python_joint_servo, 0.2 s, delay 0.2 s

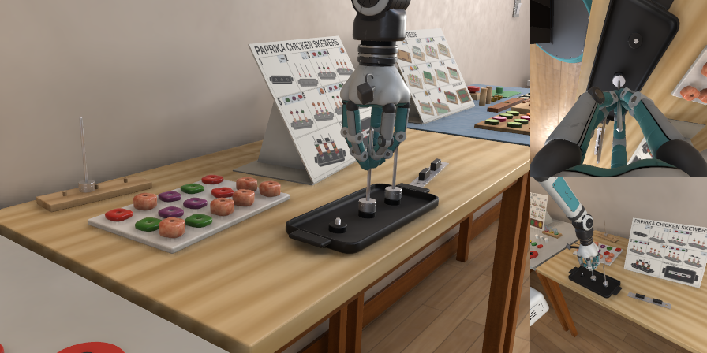R joints 0 26 125 1 29 33, 480 7 102, 0 1 -100, 84 -55 0, 1, tips 0 -7 145, 7 -2 149, 6 7 145, -3 8 145, -7 -2 143. Torso joints 780. Base. Camera 53 787 334, 61 -74 -29, -77 -64 0
arm.servo_j([-0.007, 0.446, 2.187, 0.021, 0.507, 0.567])
arm.gripper.move(0.001)
arm.move_thumb(0.000, -0.007, 0.145)
arm.move_index(0.007, -0.002, 0.149)
arm.move_middle(0.006, 0.007, 0.145)
arm.move_ring(-0.003, 0.008, 0.145)
arm.move_little(-0.007, -0.002, 0.143)
torso.move(0.780)
base.move(0.000, 0.000, 0.000)

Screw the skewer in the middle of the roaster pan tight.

arm.servo_j([-0.009, 0.442, 2.187, 0.005, 0.506, 0.580])
arm.gripper.move(0.002)
arm.move_thumb(0.000, -0.008, 0.145)
arm.move_index(0.009, -0.002, 0.148)
arm.move_middle(0.006, 0.008, 0.145)
arm.move_ring(-0.004, 0.009, 0.145)
arm.move_little(-0.008, -0.002, 0.144)
